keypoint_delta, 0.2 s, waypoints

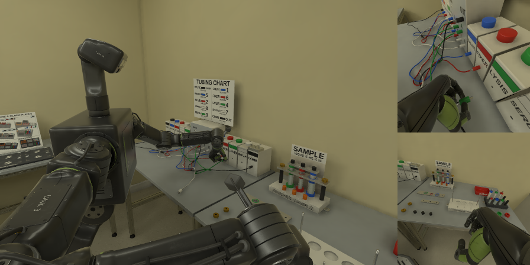R 139 377 364, -17 90 40, 92 0 40, 17, tips 17 24 107, 17 69 107, 6 43 74, -10 40 66, -21 39 60. L 141 534 1187, 50 86 6, 58 -29 -76, 2, tips 17 -34 106, 18 -56 108, 7 -45 62, -10 -42 56, -22 -41 51. Base. Camera 1445, 0 28 96, 100 1 0

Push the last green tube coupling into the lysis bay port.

R500500500496500498504500502t500500501i500500500m499500499r500500500l501500499 L514509512498501505503499498t502483491i504516490m500500500r500500500l500500500 B500500500
